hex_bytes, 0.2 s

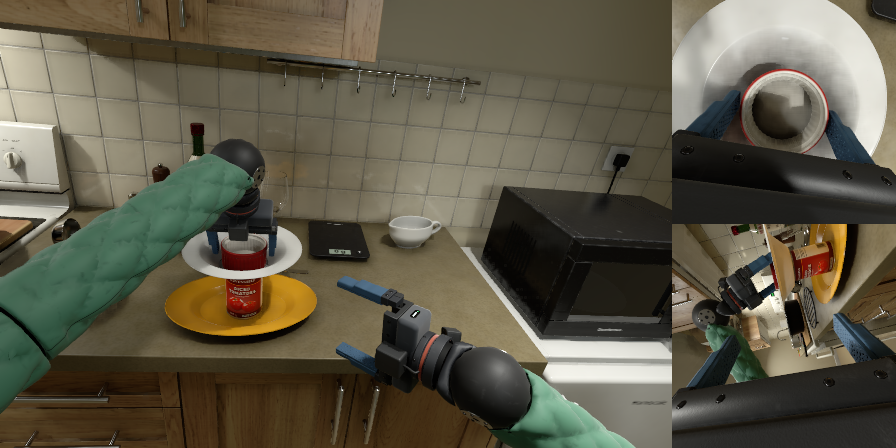R 54 366 445, -79 10 61, 9 99 -6, 110. L -143 381 650, -3 92 39, 100 0 9, 97. Camera 538, 4 43 90, 99 -10 0

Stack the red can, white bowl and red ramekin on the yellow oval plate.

8008008008008008000008247FF7948008008001D9
